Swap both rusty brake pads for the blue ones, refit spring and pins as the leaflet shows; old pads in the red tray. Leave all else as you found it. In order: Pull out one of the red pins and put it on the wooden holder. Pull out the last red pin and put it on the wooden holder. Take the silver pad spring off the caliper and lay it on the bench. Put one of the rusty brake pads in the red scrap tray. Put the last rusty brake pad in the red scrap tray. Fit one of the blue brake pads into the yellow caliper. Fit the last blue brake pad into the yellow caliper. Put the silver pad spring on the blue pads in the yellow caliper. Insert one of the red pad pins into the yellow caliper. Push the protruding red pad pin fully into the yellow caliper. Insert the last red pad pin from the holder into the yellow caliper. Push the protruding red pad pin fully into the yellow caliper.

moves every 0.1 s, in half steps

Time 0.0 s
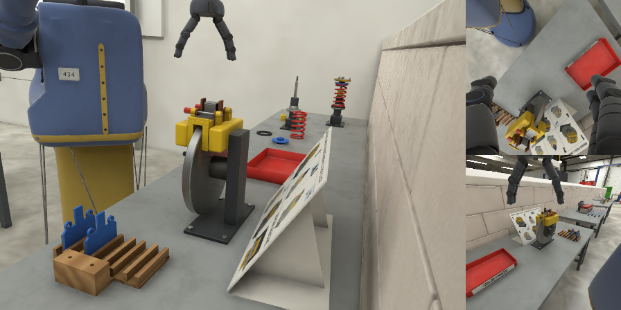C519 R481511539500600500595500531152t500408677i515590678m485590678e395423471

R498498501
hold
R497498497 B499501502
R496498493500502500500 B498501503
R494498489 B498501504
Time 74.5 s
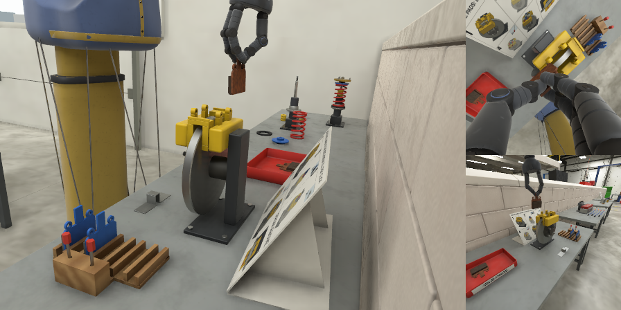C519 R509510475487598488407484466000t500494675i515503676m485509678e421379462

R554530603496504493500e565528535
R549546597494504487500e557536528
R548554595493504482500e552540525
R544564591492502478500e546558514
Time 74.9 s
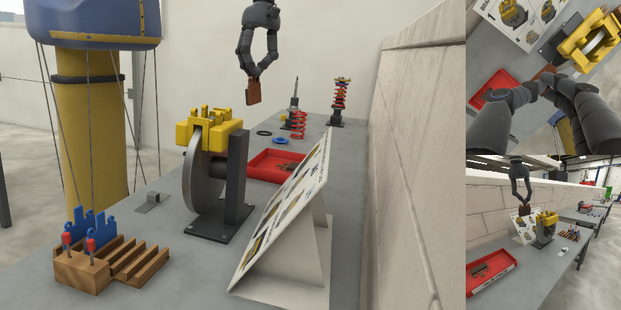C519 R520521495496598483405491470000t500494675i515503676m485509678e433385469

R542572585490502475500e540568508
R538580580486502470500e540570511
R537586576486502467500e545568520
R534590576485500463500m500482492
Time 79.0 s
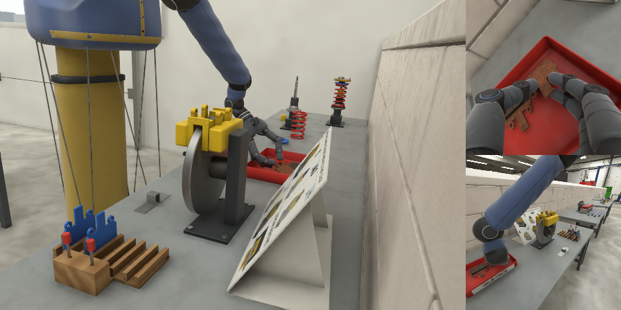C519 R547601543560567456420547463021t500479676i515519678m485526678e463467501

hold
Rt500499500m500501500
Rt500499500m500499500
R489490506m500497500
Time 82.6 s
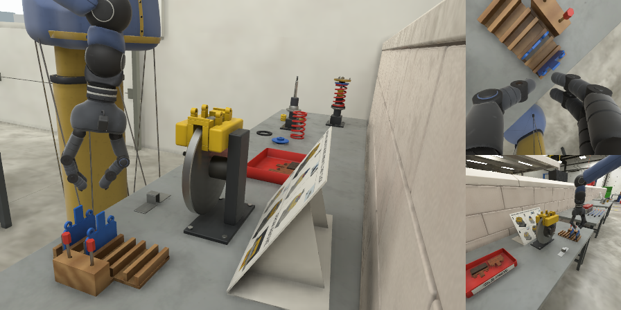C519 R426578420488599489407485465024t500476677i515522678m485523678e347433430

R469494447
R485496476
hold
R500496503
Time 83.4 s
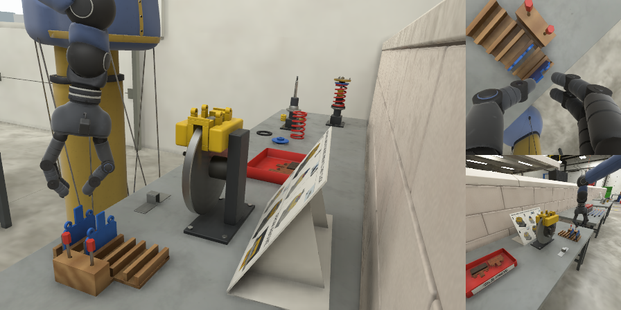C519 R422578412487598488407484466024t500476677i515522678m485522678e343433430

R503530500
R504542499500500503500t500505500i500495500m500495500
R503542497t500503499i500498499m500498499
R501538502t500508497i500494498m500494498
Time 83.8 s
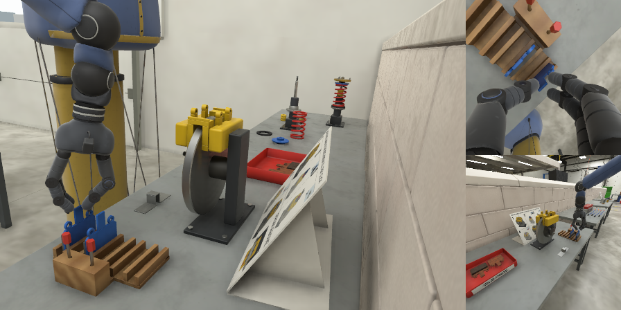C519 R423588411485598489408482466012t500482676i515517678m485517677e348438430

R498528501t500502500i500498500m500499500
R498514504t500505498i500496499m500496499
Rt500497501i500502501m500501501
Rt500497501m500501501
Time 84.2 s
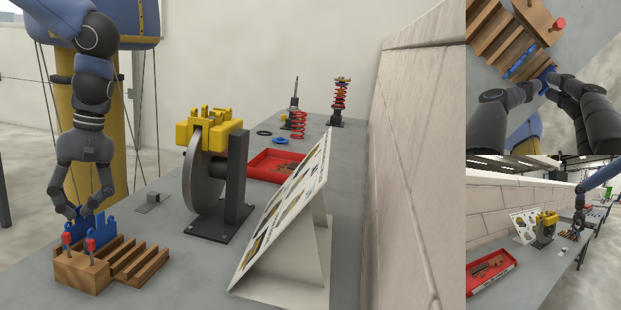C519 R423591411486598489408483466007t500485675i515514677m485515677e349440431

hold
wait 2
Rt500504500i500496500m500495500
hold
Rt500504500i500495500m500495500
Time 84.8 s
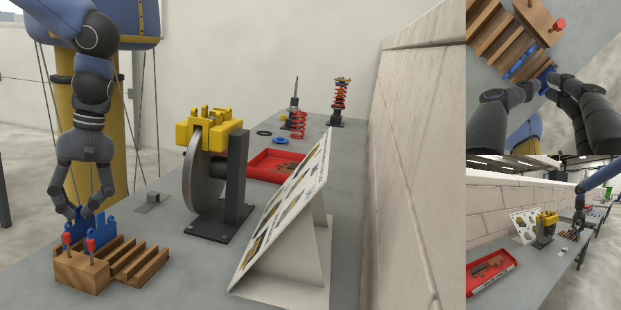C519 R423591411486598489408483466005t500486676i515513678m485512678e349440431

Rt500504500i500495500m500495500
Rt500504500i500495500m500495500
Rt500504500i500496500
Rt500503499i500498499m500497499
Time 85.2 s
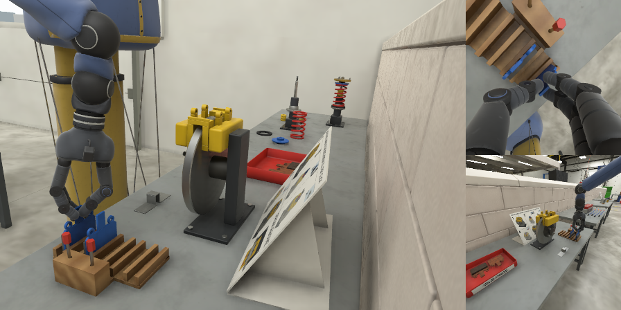C519 R423591411486598489408483466000t500489677i515508678m485509679e349440431

Rt500510494i500493496m500491495
Rt500517490i500488493m500485492
Rt500517491i500488494m500484492
R500494503m500483492
hold
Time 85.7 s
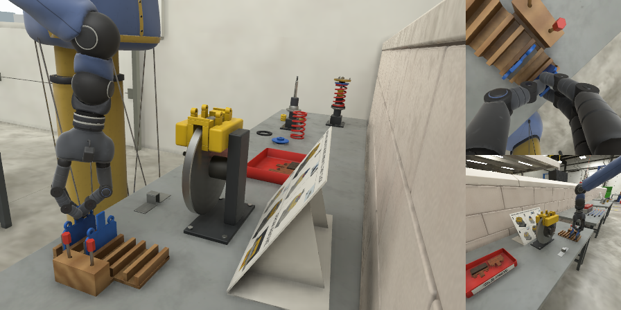C519 R423591411486598489408483466000t500492675i515503675m485508678e349440431

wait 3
R500492503
R500486503
R500474503
R502454506
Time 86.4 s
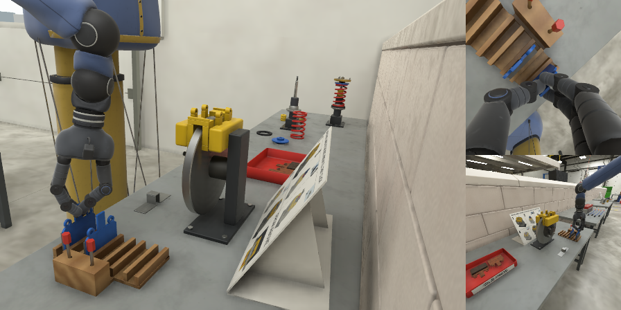C519 R423588411486598488408483466000t500492675i515503675m485508678e347438431

R506430513e493470498
R517412527e496460498
R532400541e502460499
R541396549e513460500
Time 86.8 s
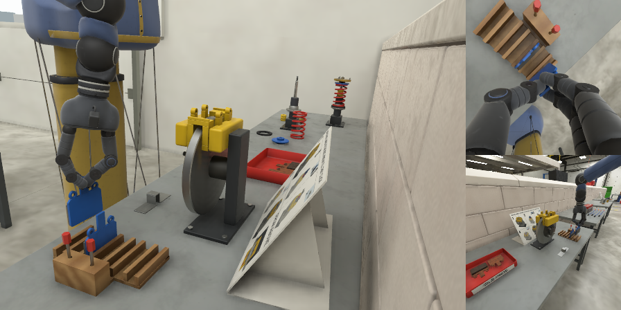C519 R426573416487598488408483466000t500492675i515503675m485508678e345431430

R546396553
R549396553
R549400553e535458502
R551398552e542456504
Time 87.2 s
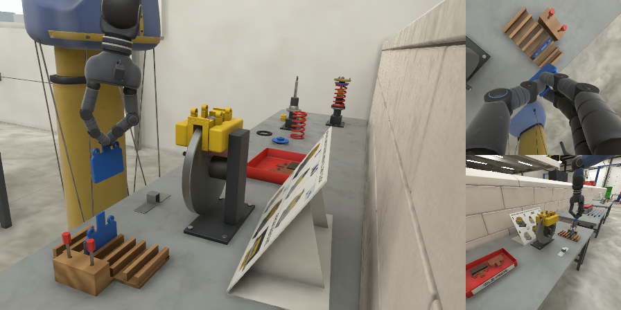C519 R438549427487598488408483466000t500492675i515503675m485508678e351419431

R554398549e542458504
R559400550e549456506
R562402547e553456508
R568406548501500502500e561452511
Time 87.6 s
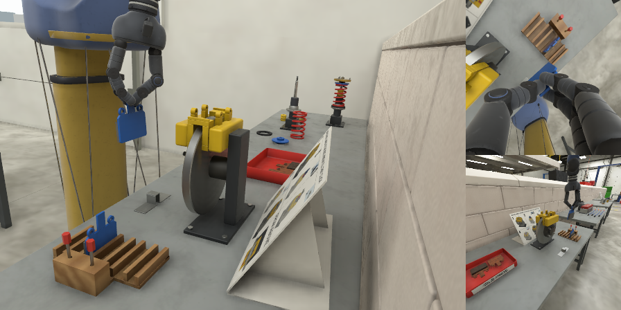C519 R448531436487598488408483466000t500492675i515503675m485508678e359412432

R574408545e568442516
R581416545e583416528
R587426545e598388543
R596436540e606384555
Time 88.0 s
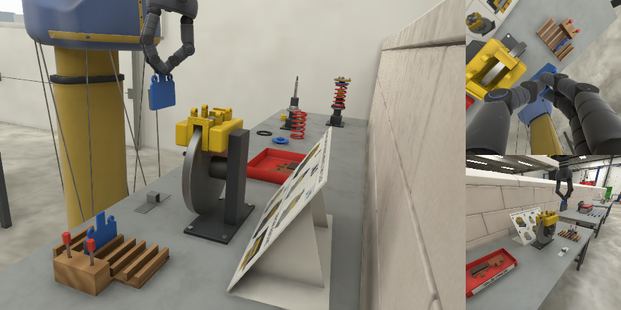C519 R465515445486598488408483466000t500492675i515503675m485508678e377394438

R600450536e603424552
R601470534e599458548
R598488528e600472549
R586500522e586490541
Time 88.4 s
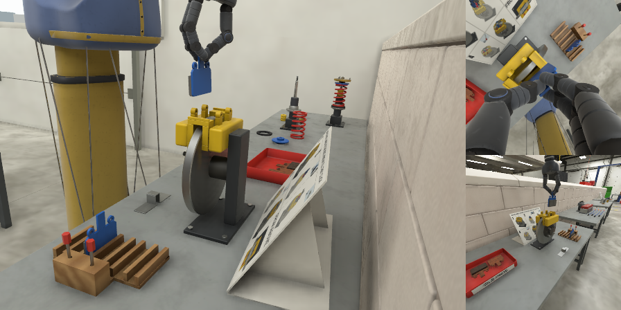C519 R487508451486598489408482466000t500492674i515503675m485508678e399380450

R565506519500500497500t500515493m500482491e563508526
R540504514
R515498509
hold
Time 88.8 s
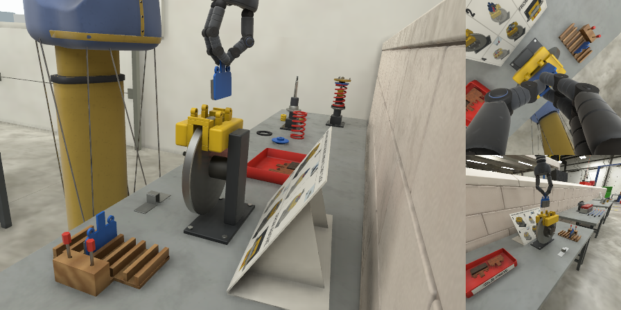C519 R496510453486598489408483466000t500492675i515503675m485508678e408381454

hold
hold
R503516503501494504500
R505536503503490510500
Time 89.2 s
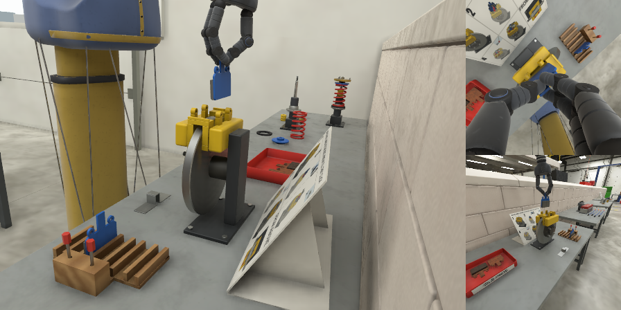C519 R496511453486598489408483464000t500493675i515503675m485508678e409382454

R504544505502492509500
R503536503
R498528501
R498526501
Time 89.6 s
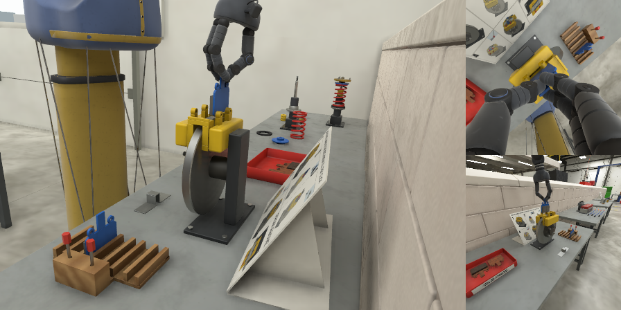C519 R497520453482598489410479461000t500493675i515503675m485508678e414387455

R501528502
R503532503
R501540504
R500544503
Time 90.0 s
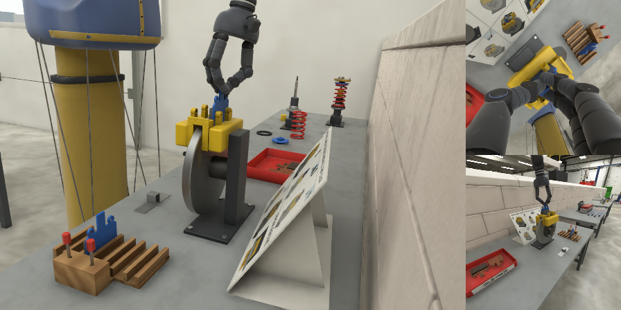C519 R497528453482598489410479461000t500493675i515503675m485508678e416392454

R500542503e513528500
R498536504
R500518503
hold
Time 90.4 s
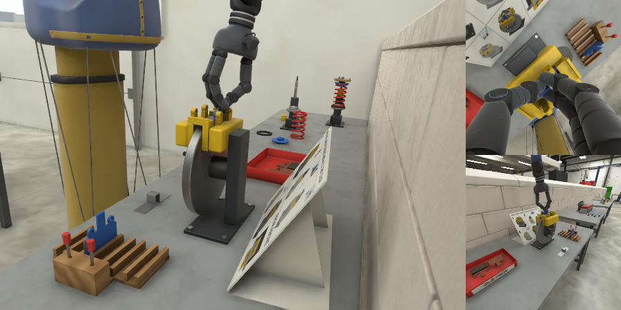C519 R497536453482598489410479461000t500493675i515503675m485508678e418397454

hold
R500496503
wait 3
Rt500512494i500492496m500484492
Rt500505498i500497499m500493497
Rt500499500i500501500m500501500
Rt500498500i500502500m500502500
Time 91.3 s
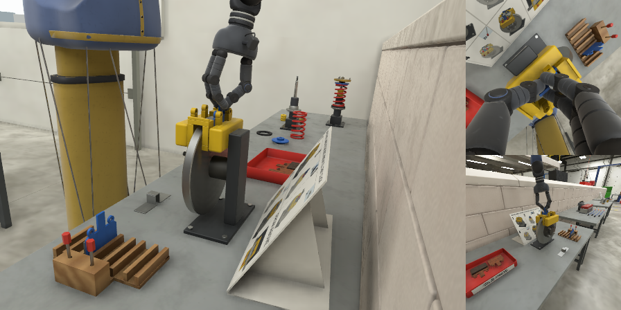C519 R497536453483598489410480461000t500491675i515504675m485509678e418397454

R500498503t500497500i500503500m500503500
Rt500496500i500504500m500503500
Rt500490501i500511502m500510500
Rt500490501i500511502m500511500
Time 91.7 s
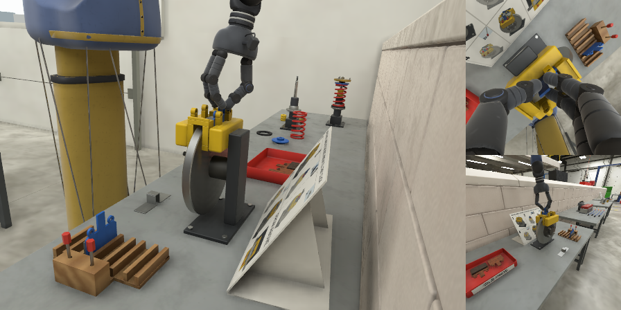C519 R497536453483598489410480461007t500484676i515511676m485516678e418397454

Rt500493501i500510502m500507500
Rm500502500
Rm500499500
hold
R500496503i500501500
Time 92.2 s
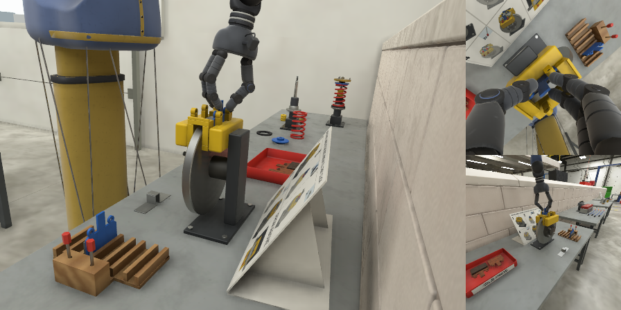C519 R497536453483598489410480461017t500479676i515518678m485520678e418397454

R498480501
R497460500
R490452482
R480458460
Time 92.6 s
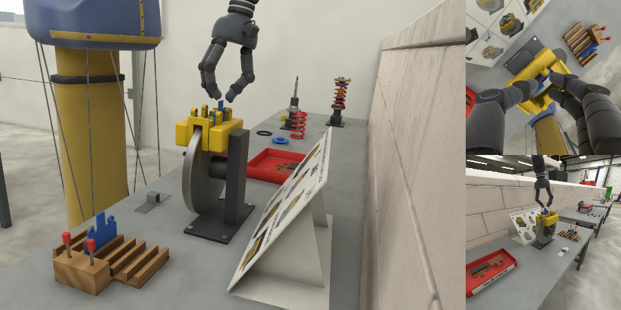C519 R495528449483598489410480461018t500479676i515519678m485520678e413392453

R461478434500502500500
R447500414
R434522411499502498500e446514469
R428536419
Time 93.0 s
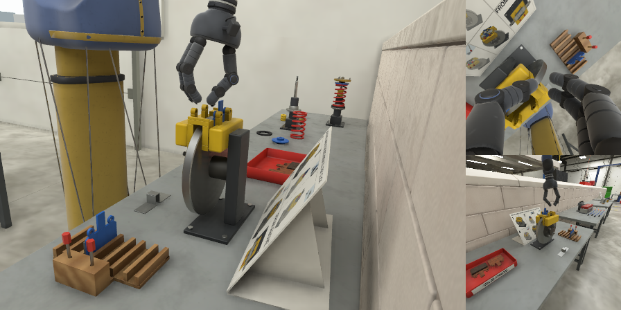C519 R484531432483598489410480462018t500479676i515519678m485520678e404393448

R425546432499502498500e433546460
R422554440499502498500e426566455
R418562451497502497500
R417570460497502497500e431560466
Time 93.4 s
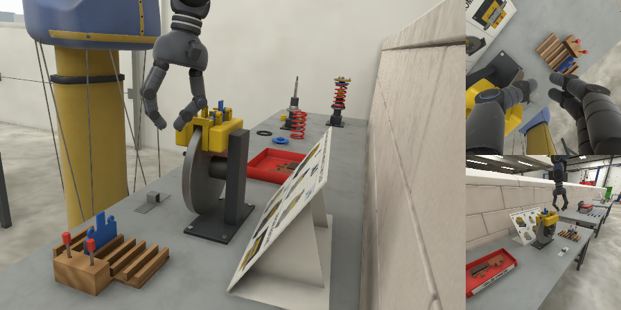C519 R465546418485598489409482463018t500479676i515519678m485520678e385405438

R418574467499502498500e429576468
R420576470499502498500
R423578473497502497500e428578476
R427578475497502497500e432578481
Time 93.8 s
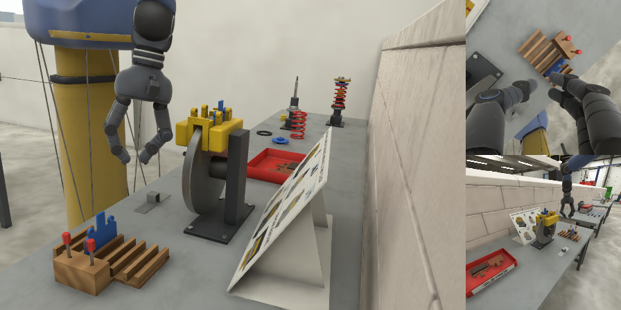C519 R451561412486598489408483465018t500479676i515519678m485520678e373417433

R429576473499502498500e436580485
R437570471
R448558475
R465540482499500498500
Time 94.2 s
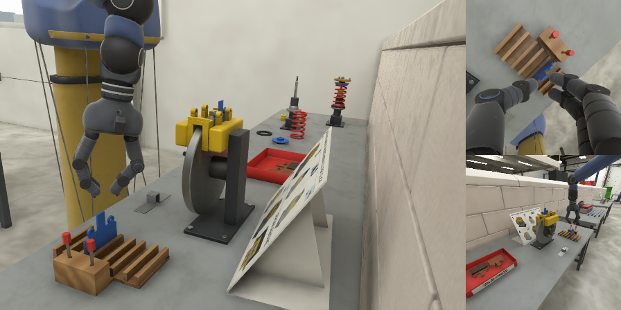C519 R439576406486598489408483465018t500479676i515519678m485520678e362429431

R481520493
R493504498
hold
hold
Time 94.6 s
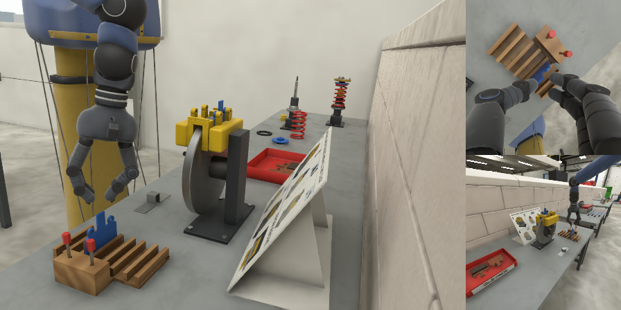C519 R437578405486598489408483465018t500479676i515519678m485520678e360430431

R498512501
R497530503t500505499i500497499m500496499e501542502
R497544503t500503500i500498500m500497500e497558503
R497546503t500505498i500496499m500496499e505550503
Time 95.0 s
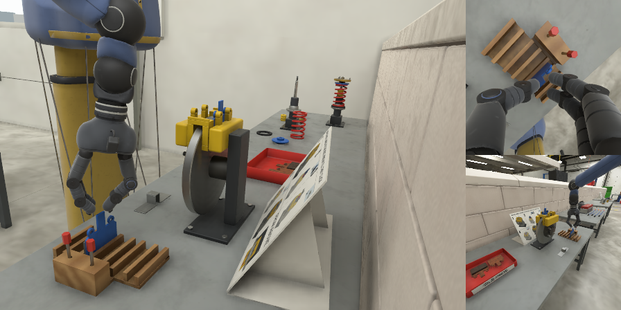C519 R437585405486598489408483465012t500482676i515517677m485517678e360437431

R500540503t500511495i500491497m500491497
R501528504t500501500i500500501m500499500
R498514504t500504499i500498499m500497499
Rt500496502i500502501m500502501
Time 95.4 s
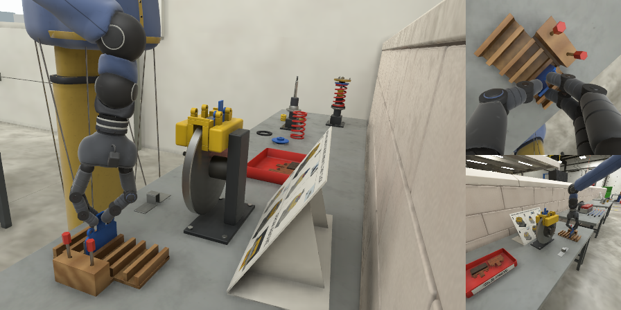C519 R437591405486598489408483465003t500488674i515513676m485513676e362441432

Rt500495502i500502501m500503501
hold
Rt500501501i500499501m500498501
Rt500503501i500496501
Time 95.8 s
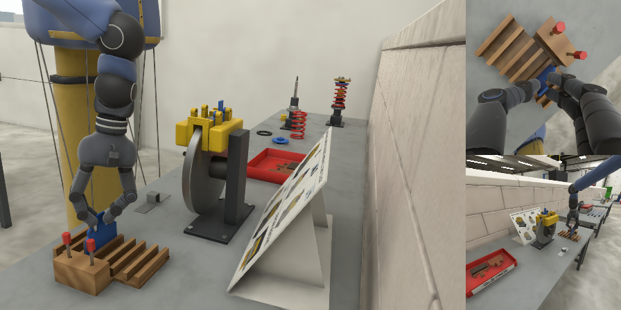C519 R437591405486598489408483465008t500484676i515515678m485514678e362441432

Rm500496500
Rt500504500i500495500m500495500
Rt500505500i500494500
Rt500505500m500496500
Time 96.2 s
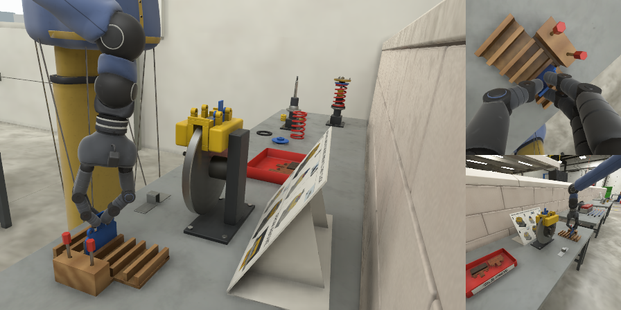C519 R437591405486598489408483465000t500489677i515509678m485510678e362441432

Rt500503499i500497499m500498499
Rt500510495i500493496m500492496
Rt500517490i500488493m500486493
Rt500517490i500488493m500485492
Rt500517491i500489495m500484493
